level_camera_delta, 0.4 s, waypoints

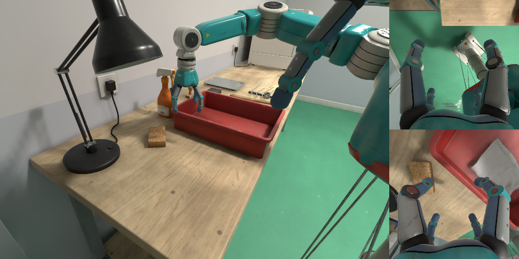R -18 277 647, 1 100 0, 82 0 -57, 97, tips 0 -55 123, 55 0 123, 0 55 123, -55 0 123. L 152 61 185, 0 100 0, -24 0 97, 126, tips 0 73 123, 73 0 123, 0 -73 123, -73 0 123. Camera 422, 2 50 86, 100 -5 0

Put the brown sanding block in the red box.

R419524493500503501512t500493500i507500500m500507500r492500500 L500500500
